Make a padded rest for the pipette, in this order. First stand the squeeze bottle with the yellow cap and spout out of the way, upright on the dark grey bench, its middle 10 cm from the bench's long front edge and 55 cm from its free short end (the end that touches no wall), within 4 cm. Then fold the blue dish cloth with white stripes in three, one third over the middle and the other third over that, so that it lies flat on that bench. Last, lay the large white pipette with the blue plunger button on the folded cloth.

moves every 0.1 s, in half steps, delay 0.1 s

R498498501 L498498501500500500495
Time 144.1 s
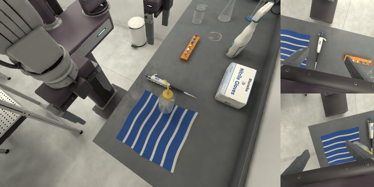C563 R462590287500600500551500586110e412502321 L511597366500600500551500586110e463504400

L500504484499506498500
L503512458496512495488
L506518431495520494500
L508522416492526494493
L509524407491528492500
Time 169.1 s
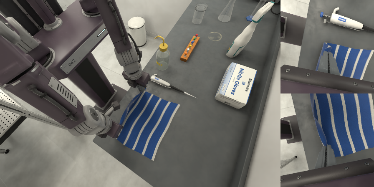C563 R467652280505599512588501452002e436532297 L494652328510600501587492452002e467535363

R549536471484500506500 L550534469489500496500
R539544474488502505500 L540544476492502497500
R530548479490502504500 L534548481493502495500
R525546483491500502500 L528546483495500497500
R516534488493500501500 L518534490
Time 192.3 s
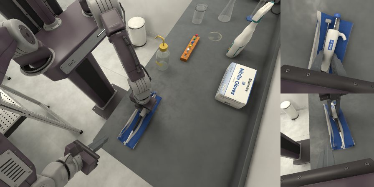C563 R453645270531577556587500451000e414548274 L493666308500600500587500451040e469561355

L498490504
L498470504
L498448504
L497428508
L492414515
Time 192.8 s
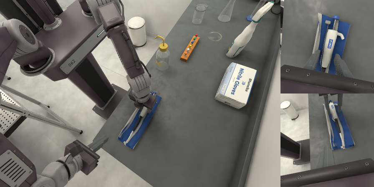C563 R453645270531577556587500451000e414548274 L493659309500600500587500451044e468552357

L485410529
L480414541
L477420547
L477426547
L479438540
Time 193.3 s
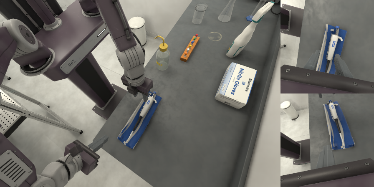C563 R453645270531577556587500452000e414548274 L489638316500600499587499451044e465533363

L484454530
L492474518
hold
hold
hold
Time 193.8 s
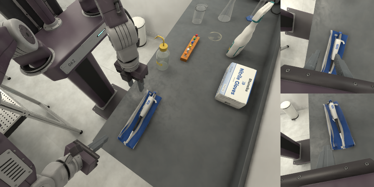C563 R453645270531577556587500451000e415548274 L486628322500600499587500451044e462523369

R494476502490500506516
R487454503478500511534
R484440506472500514500
R484438506472500517521
R486446505476500515500
